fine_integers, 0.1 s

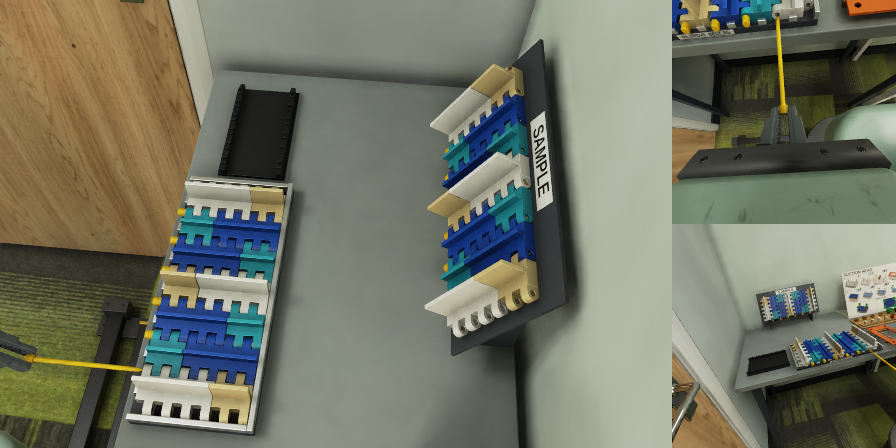R 116 299 842, 65 0 -76, 0 -100 0, 10. Base. Camera 568 16 1695, -5 53 -84, 99 10 0
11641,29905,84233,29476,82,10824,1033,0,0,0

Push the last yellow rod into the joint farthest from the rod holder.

13177,29867,84238,29472,70,10838,0,-3,17,0
